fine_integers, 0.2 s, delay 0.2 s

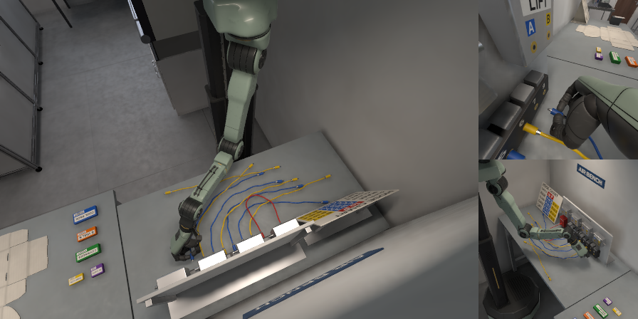R 551 -434 917, 43 21 -88, 5 -98 -21, 0, tips 23 44 128, 24 68 131, 8 55 74, -14 53 66. Base. Camera 731 -271 1968, -46 16 -87, 36 93 -1
55146,-43435,91700,-28484,29,-6561,0,2274,4356,12848,2448,6825,13082,844,5456,7422,-1351,5262,6617,0,0,0

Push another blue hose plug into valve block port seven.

56442,-43351,90869,-28485,29,-6559,0,2497,5377,12412,2642,5826,12561,845,5454,7510,-1349,5231,6678,-4,0,-1
